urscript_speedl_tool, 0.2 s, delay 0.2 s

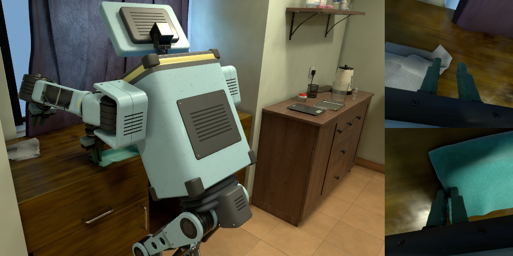R -400 623 1198, 3 100 4, 69 -5 73, 9. L -737 527 1375, -48 84 26, 63 12 77, 26. Base. Camera 1399, 1 36 93, 100 -4 0

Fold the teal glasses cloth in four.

speedl(in_tool([0.000, 0.002, -0.002, 0.00, 0.00, 0.00]), a=5) # right
rq_move(241) # right
speedl(in_tool([0.000, 0.000, 0.000, 0.00, 0.00, 0.00]), a=5) # left
rq_move(195) # left
set_base([0.000, 0.000, 0.00])
